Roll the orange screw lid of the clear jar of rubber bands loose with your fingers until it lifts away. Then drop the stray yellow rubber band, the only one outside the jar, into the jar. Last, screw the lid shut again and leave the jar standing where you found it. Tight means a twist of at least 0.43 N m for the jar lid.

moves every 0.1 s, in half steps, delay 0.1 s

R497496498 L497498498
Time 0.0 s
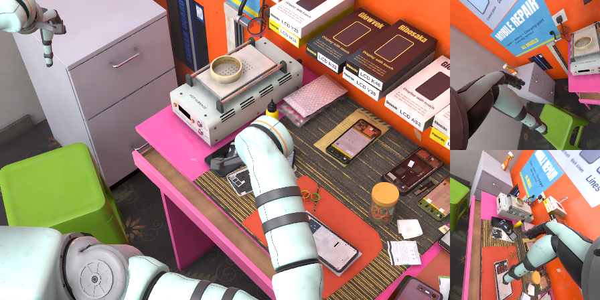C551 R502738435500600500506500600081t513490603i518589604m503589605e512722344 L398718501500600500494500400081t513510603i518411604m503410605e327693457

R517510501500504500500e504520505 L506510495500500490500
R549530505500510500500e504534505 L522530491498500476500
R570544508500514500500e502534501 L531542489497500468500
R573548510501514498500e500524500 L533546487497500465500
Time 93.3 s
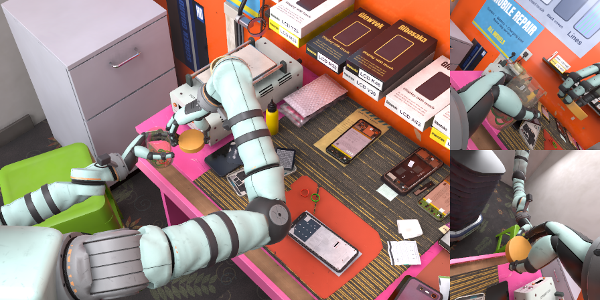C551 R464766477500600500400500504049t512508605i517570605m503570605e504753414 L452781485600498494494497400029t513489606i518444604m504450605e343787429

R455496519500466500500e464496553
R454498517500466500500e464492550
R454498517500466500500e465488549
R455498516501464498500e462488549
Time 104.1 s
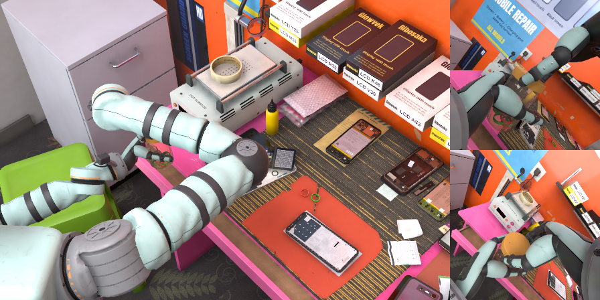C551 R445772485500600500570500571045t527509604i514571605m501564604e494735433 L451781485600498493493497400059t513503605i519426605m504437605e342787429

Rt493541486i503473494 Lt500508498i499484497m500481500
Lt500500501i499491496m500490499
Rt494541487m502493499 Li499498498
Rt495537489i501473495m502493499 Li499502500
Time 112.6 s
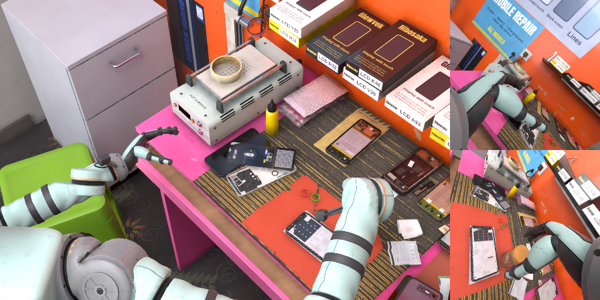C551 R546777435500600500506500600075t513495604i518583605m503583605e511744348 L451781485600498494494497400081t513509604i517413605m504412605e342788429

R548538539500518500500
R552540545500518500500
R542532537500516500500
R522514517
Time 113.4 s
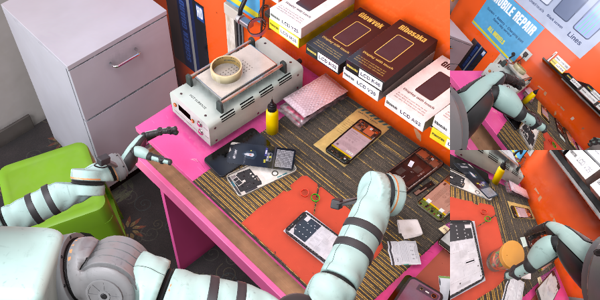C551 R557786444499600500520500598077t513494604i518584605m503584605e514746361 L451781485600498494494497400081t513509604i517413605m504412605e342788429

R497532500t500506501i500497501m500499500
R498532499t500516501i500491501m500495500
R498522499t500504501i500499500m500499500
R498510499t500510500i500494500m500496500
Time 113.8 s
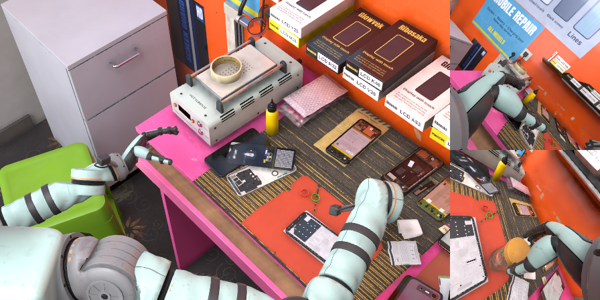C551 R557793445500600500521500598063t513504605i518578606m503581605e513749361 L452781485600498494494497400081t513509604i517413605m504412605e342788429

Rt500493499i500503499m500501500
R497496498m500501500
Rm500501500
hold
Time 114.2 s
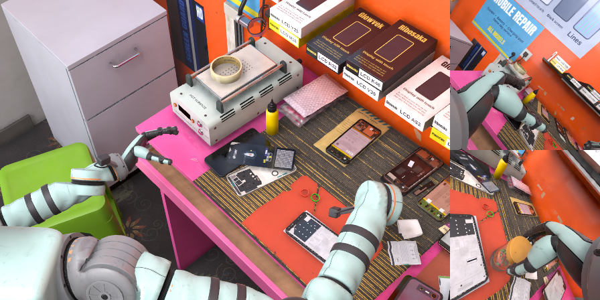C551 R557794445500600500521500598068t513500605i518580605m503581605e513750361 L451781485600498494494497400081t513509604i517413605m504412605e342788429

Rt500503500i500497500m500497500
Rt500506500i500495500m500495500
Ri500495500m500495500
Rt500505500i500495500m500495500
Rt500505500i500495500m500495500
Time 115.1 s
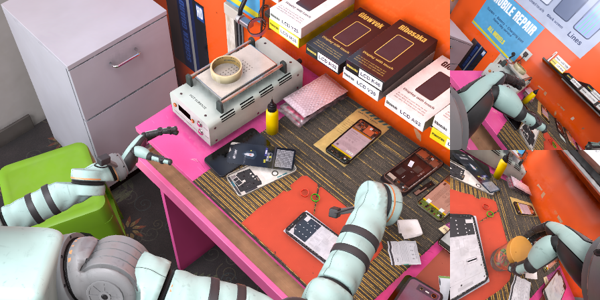C551 R557794445500600500521500598054t513505604i518573605m503571606e513750361 L451781485600498494494497400081t513509604i517413605m504412605e342788429

Rt502532494i499480497m500491498
Rt504542488i499473495m500487497
Rm500486497
Rt504541487i499471494m501484497
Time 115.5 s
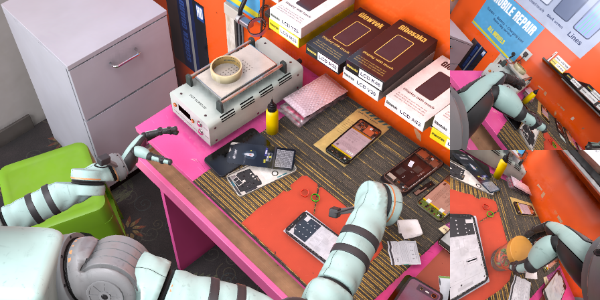C551 R557794445500600500521500598050t513509604i518571605m503571605e513750361 L451781485600498494494497400081t513509604i517413605m504412605e342788429

hold
hold
R511482511
R526470525
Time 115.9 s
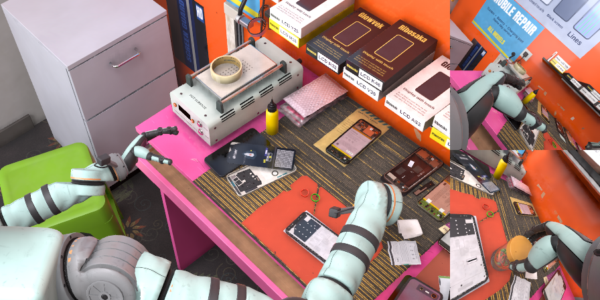C551 R558794445500600500521500598050t513509605i519571605m504571605e513750361 L451781485600498494494497400081t513509604i517413605m504412605e342788429

R534476534
R538490536
R537502534500500497500
R531510529
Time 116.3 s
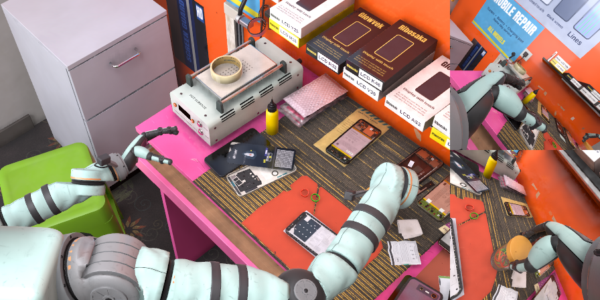C551 R566791453499600500521500598049t513509605i519571605m504571605e515748373 L452781485600498494494497400081t513509604i517413605m504412605e342788429

R518514519
R508516509
R502508501
hold
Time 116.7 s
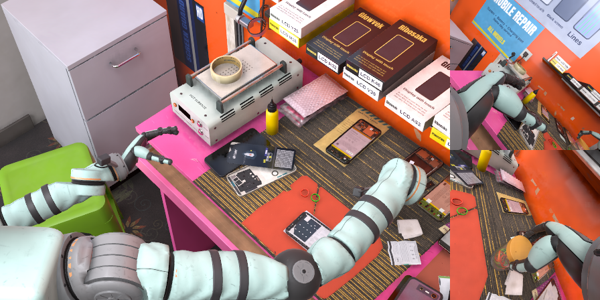C551 R570794457500600500520500598049t512509605i519571605m504571605e514750383 L451781485600498494494497400081t513509604i517413605m504412605e342788429

hold
R498498499
hold
hold
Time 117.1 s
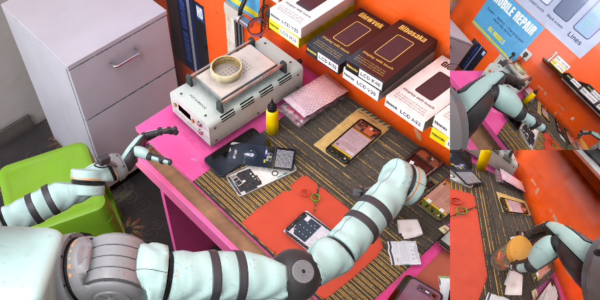C551 R570794457500600500520500598049t512509605i519571605m504570605e514750384 L451781485600498494494497400081t513509604i517413605m504412605e342788429

Rt504532492i498478496m500489498
Rt501511499i499492499m500496499
Rt500499500i500501500m500501500
hold
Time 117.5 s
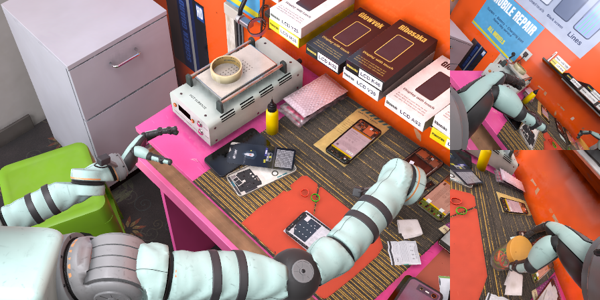C551 R570794457500600500520500598051t513507604i519571605m503571605e514750384 L451781485600498494494497400081t513509604i517413605m504412605e342788429

Rt500499500i500502500m500502500
Rt500499500i500502500m500503500
Rt500495499i500506500m500506500
Rt500490499i500511500m500510500
Rt500488500i499512500m500513500
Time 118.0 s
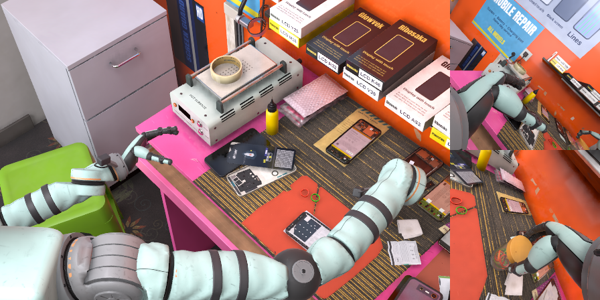C551 R570795457500600500521500598058t513504604i519575605m503575605e514750384 L451781485600498494494497400081t513509604i517413605m504412605e342788429

Rt500493501m500508500
Ri499501500m500502500
Ri500498500
Ri500498500
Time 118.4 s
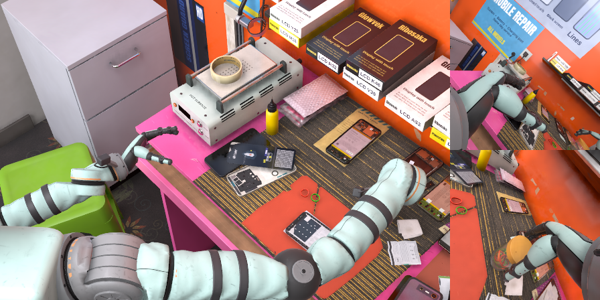C551 R570795457500600500521500598078t513494605i518584605m503585605e514750384 L451781485600498494494497400081t513509604i517413605m504412605e342788429

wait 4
R495494496
hold
hold
hold
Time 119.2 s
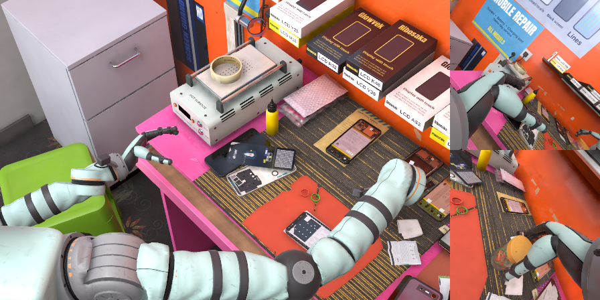C551 R570794457501600500521500598078t513494605i518584605m503585605e514750383 L451781485600498494494497400081t513509604i517413605m504412605e342788429

R496472499
R495452496
R487450487
R475460476
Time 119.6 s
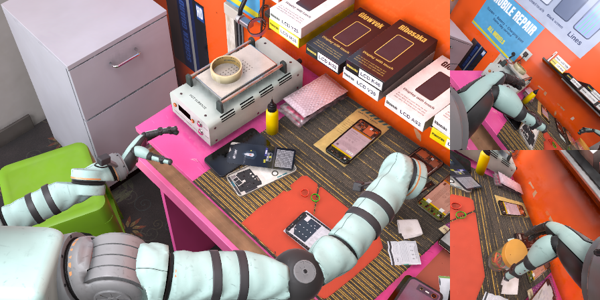C551 R570789457501600500521500598078t513494605i518584605m503585605e515748382 L452781485600498494494497400081t513509604i517413605m504412605e342788429

R453466459
R434470442e496494404
R426470433
R424470434
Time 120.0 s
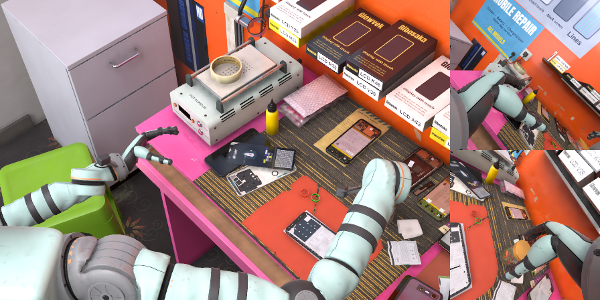C551 R559782447502600500521499598078t513494605i518584605m503585605e515744366 L451781485600498494494497400081t513509604i517413605m504412605e342788429

R432474440
R445478450
R469486471
hold
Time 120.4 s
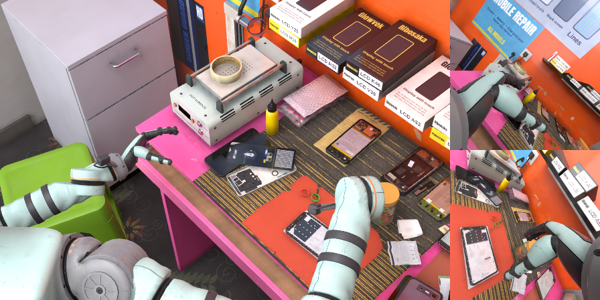C551 R546777435502600500521499598078t513494605i518584605m503585605e511744348 L451781485600498494494497400081t513509604i517413605m504412605e342788429

R497498498
hold
hold
hold
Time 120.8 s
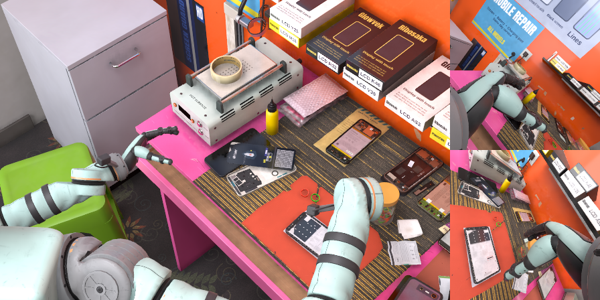C551 R546777435501600500521500598078t513494605i518584605m503585605e511743347 L452781485600498494494497400081t513509604i517413605m504412605e342788429

hold
hold
hold
hold
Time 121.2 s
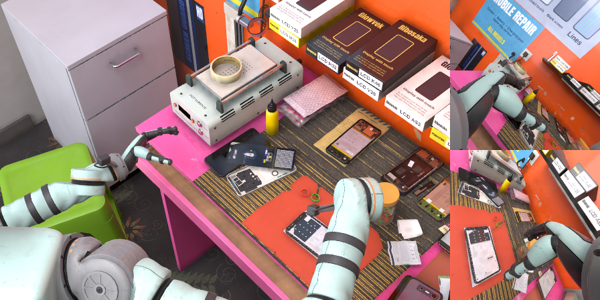C551 R546777435500600500521500598078t513494605i518584605m503585605e511743347 L451781485600498494494497400081t513509604i517413605m504412605e342788429

hold
hold
hold
hold
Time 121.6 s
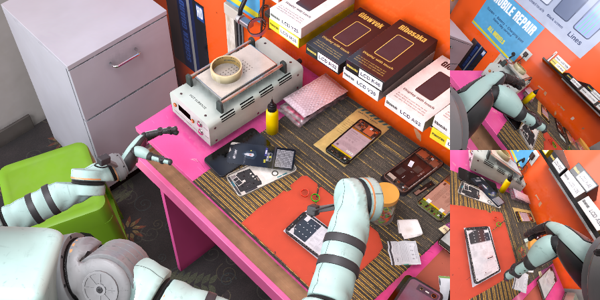C551 R546777435500600500521500598078t513494605i518584605m503585605e511743347 L452781485600498494494497400081t513509604i517413605m504412605e342788429

done
